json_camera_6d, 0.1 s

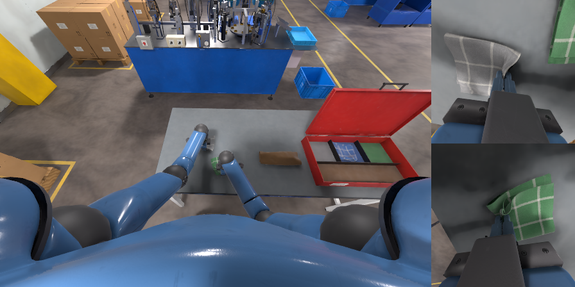R 49 173 900, -1 45 89, -10 -89 45, 6. L -78 30 991, 0 46 89, -5 89 -46, 7. Base. Head 0 58. Camera 1671, 0 -53 -85
{"right": {"position": [0.049, 0.173, 0.900], "rotation": [-0.995, 0.083, -0.055, -0.099, -0.887, 0.451], "gripper": 0.006}, "left": {"position": [-0.078, 0.030, 0.991], "rotation": [0.999, 0.044, -0.026, -0.051, 0.888, -0.456], "gripper": 0.007}, "base": [0.000, 0.000, 0.000], "head": [-0.001, 1.013]}

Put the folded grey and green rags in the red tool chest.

{"right": {"position": [0.049, 0.174, 0.904], "rotation": [-0.995, 0.082, -0.056, -0.099, -0.885, 0.455], "gripper": 0.007}, "left": {"position": [-0.078, 0.030, 0.994], "rotation": [0.999, 0.044, -0.026, -0.051, 0.889, -0.456], "gripper": 0.008}, "base": [0.000, 0.000, 0.000], "head": [0.000, 1.013]}
